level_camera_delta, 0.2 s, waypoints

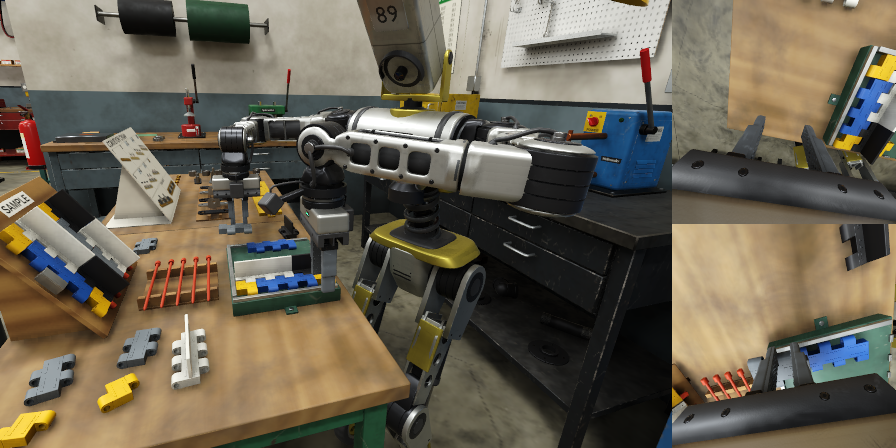R -242 322 891, -1 100 0, 97 0 26, 18. L -16 280 533, 0 100 0, -30 0 95, 52. Base. Camera 412, 1 34 94, 100 -2 0

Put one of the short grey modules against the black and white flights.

R538500471499498500482 L500500500 B500500500
